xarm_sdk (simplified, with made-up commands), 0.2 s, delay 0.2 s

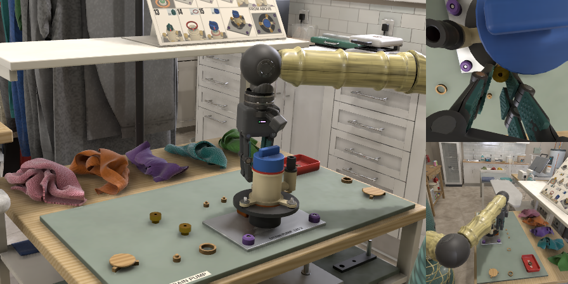R 676 -267 108, 0 0 -100, 54 84 0, 22. Camera -42 660 533, 64 -71 -30, -73 -68 3
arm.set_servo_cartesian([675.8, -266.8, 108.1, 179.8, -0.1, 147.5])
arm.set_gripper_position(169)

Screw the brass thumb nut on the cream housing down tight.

arm.set_servo_cartesian([665.5, -273.7, 107.7, 179.8, -0.1, 104.5])
arm.set_gripper_position(125)
